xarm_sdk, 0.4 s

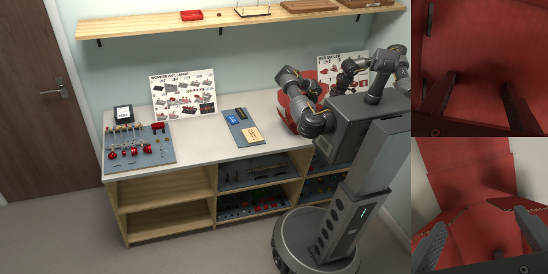R 475 -206 916, 1 5 -100, -100 3 -1, 85. L 469 -11 815, 0 0 -100, -2 -100 0, 59. Base. Camera -801 983 2037, 72 -20 -66, -27 -96 0
right.set_servo_cartesian([475.3, -206.2, 915.8, -179.4, 3.1, -91.4])
right.set_gripper_position(660)
left.set_servo_cartesian([469.5, -10.6, 814.8, 180.0, 0.0, -1.3])
left.set_gripper_position(459)
base.move(0.0, 0.0, 0.0)

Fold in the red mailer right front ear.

right.set_servo_cartesian([481.6, -197.2, 916.9, -180.0, -0.4, -91.5])
right.set_gripper_position(679)
left.set_servo_cartesian([469.6, -10.7, 805.9, 179.7, 0.2, -1.4])
left.set_gripper_position(460)
